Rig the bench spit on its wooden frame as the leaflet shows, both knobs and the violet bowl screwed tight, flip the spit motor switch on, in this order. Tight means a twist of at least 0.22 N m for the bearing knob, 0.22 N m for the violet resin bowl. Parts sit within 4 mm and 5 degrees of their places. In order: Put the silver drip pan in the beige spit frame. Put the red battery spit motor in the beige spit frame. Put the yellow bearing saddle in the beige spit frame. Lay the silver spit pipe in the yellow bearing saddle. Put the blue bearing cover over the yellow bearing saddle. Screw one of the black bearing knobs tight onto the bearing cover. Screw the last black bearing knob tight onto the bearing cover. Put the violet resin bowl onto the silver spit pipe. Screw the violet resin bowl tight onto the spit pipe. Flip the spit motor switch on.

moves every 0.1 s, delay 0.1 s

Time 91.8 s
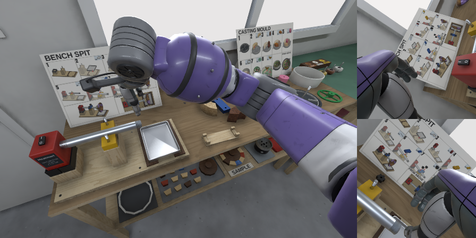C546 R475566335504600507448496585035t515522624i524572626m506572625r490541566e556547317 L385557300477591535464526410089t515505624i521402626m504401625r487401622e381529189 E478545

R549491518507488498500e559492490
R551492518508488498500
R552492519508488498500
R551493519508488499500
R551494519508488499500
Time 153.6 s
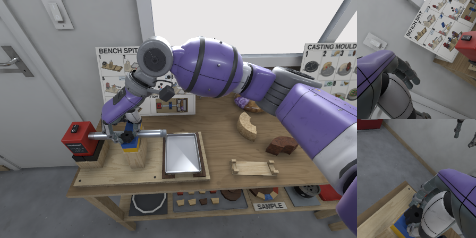C546 R466576313500600500402500482022t511529624i525566625m505566625r490540563e562544317 L385556301477591535464526410053t515487624i521419626m504419625r488419622e381533190 E478545

R499499500500548500500t510525491i497488496m500488495r500500497
R499499500500549500500t512526490m500487495r500501497
R499499500500548500500t514526490i497488496m500488495r500501497
R499499500500549500500t517525492e468500504
R500499500500550500500t519523492i497490497m499489496r500501498
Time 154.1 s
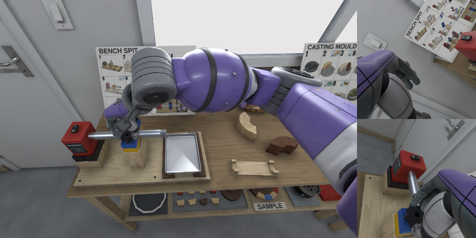C546 R466576313500600499423500563020t505531623i525565624m507565624r490541558e555545318 L385556301477591535464526410053t515487624i521419626m504419625r488419622e381533190 E478545

R500499500500549499500t521522493e456488504
R500499500500545499500t523520493i497492497m499490496r500501499e458474504
R501498500501538499500t523518495i497493498m499490496r500501499e464471502
R501498500501524499500t523516496m499491496
Re488492499
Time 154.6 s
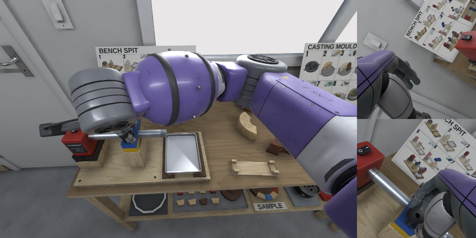C546 R466576313499600500486500599018t500532621i525563624m506566625r490543556e538536319 L385556301477591535464526410053t515487624i521419626m504419625r488419622e381533190 E478545

Rt524514497i496494498
Rt524513498
Rt514510499i498496499m499493498
Rt506503500i499499499m500498499
R502498500t501500500i500501500m500501500
Rt501498500i500502500m500501500
